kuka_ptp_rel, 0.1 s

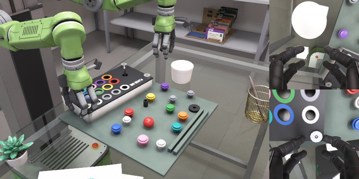R joints -6 -44 92 56 48 -132 65, 415 -164 67, -1 0 -100, 98 -19 -1, 34, tips 18 -25 147, 18 25 146, -18 24 146, -18 -24 147. L joints 4 -18 86 43 123 144 -142, 495 229 119, 0 0 -100, 16 -99 0, 40, tips 19 28 147, 18 -28 147, -18 -28 147, -18 28 147. Torso joints 650. Base. Camera 912 -600 551, -47 69 -55, 84 55 -2

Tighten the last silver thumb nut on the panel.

R: PTP_REL {A1 -0.01, A2 0.33, A3 -0.36, A4 -0.16, A5 -0.21, A6 0.32, A7 -0.20}
R: GRIP(33.6)
L: GRIP(39.7)
